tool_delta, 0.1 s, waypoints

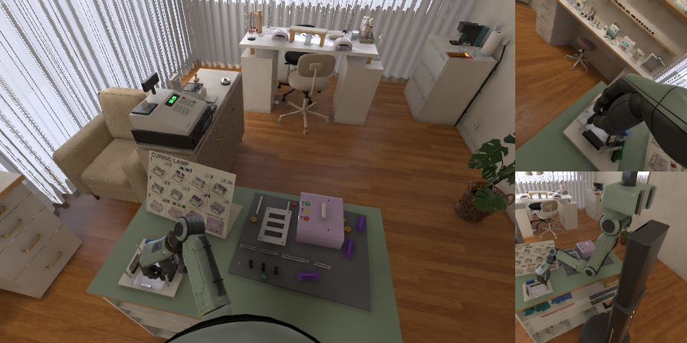R -334 856 348, -7 100 -5, -100 -7 -5, 2, tips 20 45 148, 32 70 150, 8 63 149, -14 51 67. Base. Camera 990, 0 72 70, 100 0 0

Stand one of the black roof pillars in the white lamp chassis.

R500498503499500500498t502514495i497488496m500497498r500499500 B500500500
